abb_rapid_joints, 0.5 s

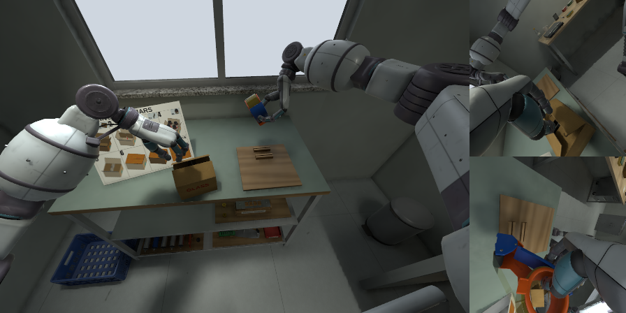R joints 106 47 -94 65 -50 100 -27, 762 -290 1098, 10 84 -54, -80 -25 -54, 14, tips 22 41 152, 34 77 154, 9 74 153. L joints 64 39 -38 110 89 -86 -54, 617 88 1073, 18 -9 -98, 26 96 -4, 17, tips 22 -39 154, 30 -76 155, 6 -76 155. Torso joints 524. Base. Head -14 46. Camera 160 -20 1499, 68 -17 -72, -25 -97 0
T_ROB_R: MoveAbsJ [105.5,47.1,-93.9,65.0,-49.9,99.7,-27.5], vmax, fine, tool0;
T_ROB_R: g_MoveTo 13.9;
T_ROB_R: Set_thumb [21.8,41.2,152.0];
T_ROB_R: Set_index [33.7,77.0,154.0];
T_ROB_R: Set_middle [8.8,74.0,153.1];
T_ROB_L: MoveAbsJ [63.9,38.6,-38.2,109.5,89.4,-86.4,-53.7], vmax, fine, tool0;
T_ROB_L: g_MoveTo 16.6;
T_ROB_L: Set_thumb [21.5,-39.4,153.6];
T_ROB_L: Set_index [29.7,-76.5,154.8];
T_ROB_L: Set_middle [6.3,-76.3,154.6];
Set_torso [523.6];
Set_base [0.0,0.0,0.0];
Set_head [-14.4,45.8];

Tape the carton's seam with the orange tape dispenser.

T_ROB_R: MoveAbsJ [105.1,47.4,-93.4,65.3,-48.7,99.4,-27.3], vmax, fine, tool0;
T_ROB_R: g_MoveTo 0.0;
T_ROB_R: Set_thumb [25.3,71.0,139.8];
T_ROB_R: Set_index [31.1,60.6,148.3];
T_ROB_R: Set_middle [7.4,61.1,146.9];
T_ROB_L: MoveAbsJ [63.9,38.6,-38.2,109.6,89.4,-86.4,-53.6], vmax, fine, tool0;
T_ROB_L: g_MoveTo 16.7;
T_ROB_L: Set_thumb [21.7,-38.8,152.9];
T_ROB_L: Set_index [29.7,-76.0,154.1];
T_ROB_L: Set_middle [6.3,-76.2,154.6];
Set_base [-0.2,0.0,0.0];
Set_head [-14.4,45.7];
